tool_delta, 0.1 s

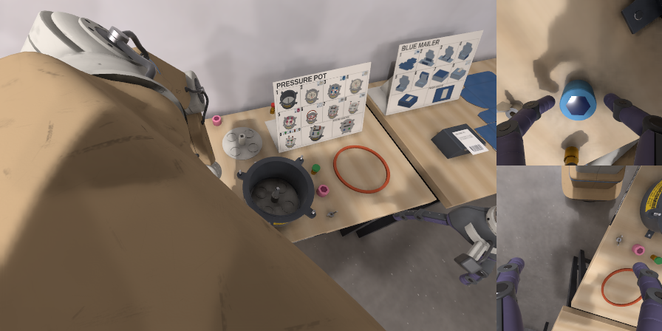R 369 455 76, 0 100 0, -57 0 82, 126, tips 0 -74 146, 0 74 147. L -110 775 203, 0 100 0, 95 0 -31, 58, tips 0 38 146, 0 -37 147. Base. Head 55 60. Camera 803, 0 87 50, 100 0 0

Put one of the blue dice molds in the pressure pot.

R500500500500500500500 L500500500500500500491t500495500i500505500 B500500500
